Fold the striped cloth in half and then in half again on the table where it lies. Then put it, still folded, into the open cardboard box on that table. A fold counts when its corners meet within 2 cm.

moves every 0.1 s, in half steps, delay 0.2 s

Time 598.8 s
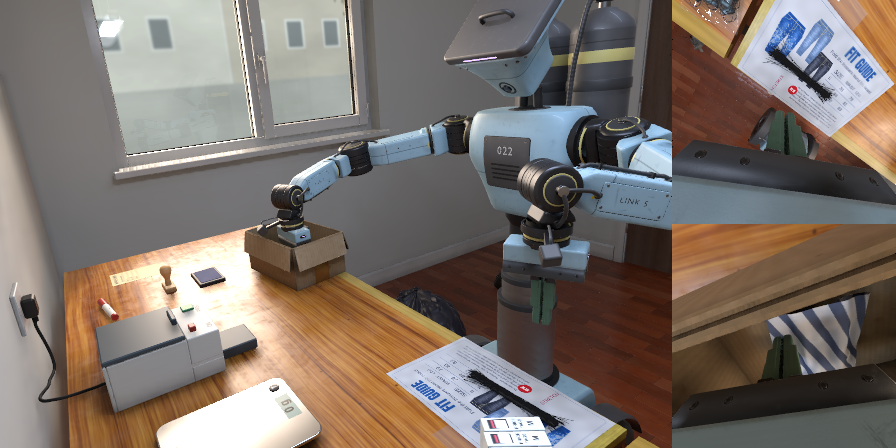C517 R462623548503600502445500583002e510555602 L572594409500600500417500555003e645557415

R494498508
R492500508
R494500508
hold
R499500502
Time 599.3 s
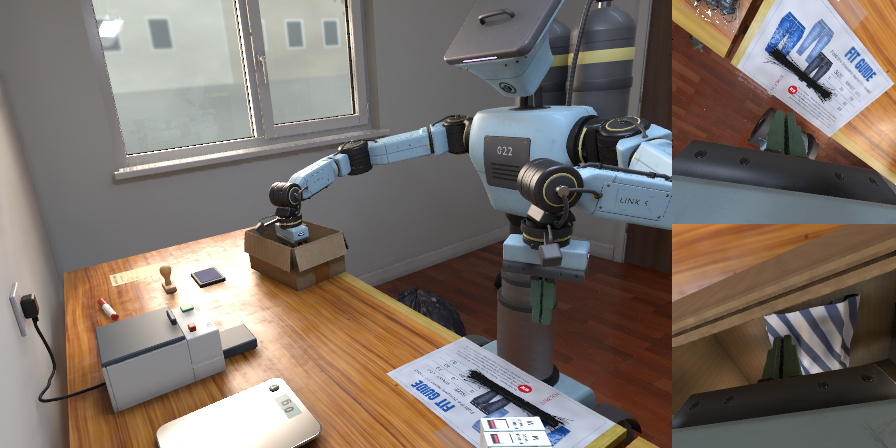C517 R461622550503600502445500583002e510554602 L572594409500600500417500555003e645557415

hold
hold
R501480502501500502500
R499460504502502501528
R491454513505504503500
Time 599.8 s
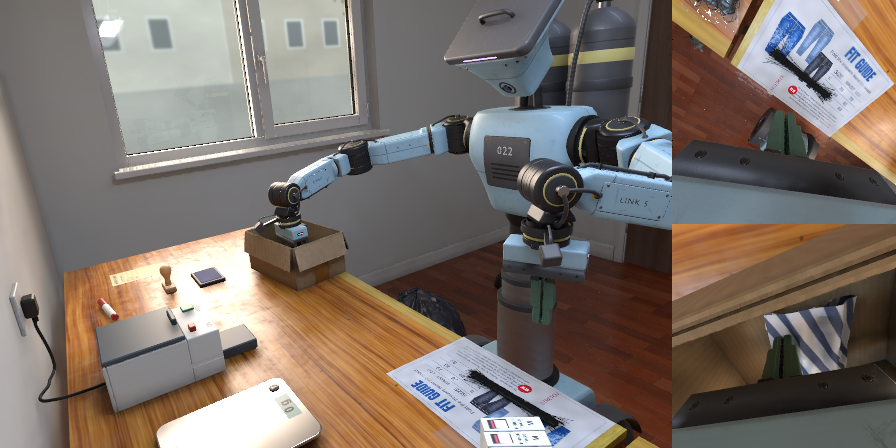C517 R460622551503600502445500583002e510554602 L572594409500600500417500555003e645557415

R487460520505504503540
R486476524505502503527
R486490524507502502532
R484500525
R485502523504502501500
